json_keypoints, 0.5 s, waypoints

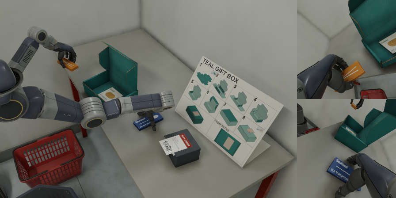R 604 -189 815, 0 0 -100, 10 100 0, 96, tips 15 -11 123, 21 105 124, 4 105 125, -13 106 122, -28 102 104. L 473 310 933, 0 0 -100, -99 -15 0, 39, tips 15 -17 125, 20 -72 125, 4 -72 125, -12 -71 122, -28 -68 109. Base. Camera 21 -927 1774, 47 59 -66, 78 -63 0
{"right": {"points": [603.4, -188.5, 935.0, 598.0, -246.3, 815.0, 609.1, -130.8, 815.0], "thumb": [15.4, -11.3, 123.3], "index": [20.6, 105.2, 124.4], "middle": [4.0, 105.0, 125.4], "ring": [-12.7, 105.6, 121.8], "little": [-27.6, 101.7, 103.7]}, "left": {"points": [473.2, 309.7, 1053.5, 443.7, 305.0, 933.5, 502.4, 314.0, 933.4], "thumb": [15.5, -17.1, 124.5], "index": [20.4, -71.6, 125.2], "middle": [4.3, -71.6, 125.2], "ring": [-12.4, -71.0, 121.7], "little": [-28.1, -68.3, 108.9]}, "base": [0.0, 0.0, 0.000]}

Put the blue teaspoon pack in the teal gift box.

{"right": {"points": [603.3, -188.2, 935.1, 598.1, -246.0, 815.1, 609.2, -130.5, 815.1], "thumb": [15.5, -11.2, 122.8], "index": [20.6, 105.1, 124.7], "middle": [4.0, 104.4, 125.5], "little": [-27.9, 103.7, 103.2]}, "left": {"points": [472.6, 310.5, 1053.4, 450.3, 306.5, 933.4, 494.8, 314.0, 933.4], "thumb": [16.2, -41.9, 118.6], "index": [21.0, -58.2, 122.5], "middle": [4.1, -64.8, 123.3], "ring": [-11.7, -66.9, 120.9], "little": [-28.0, -68.1, 108.9]}, "base": [-0.4, 0.1, 0.000]}
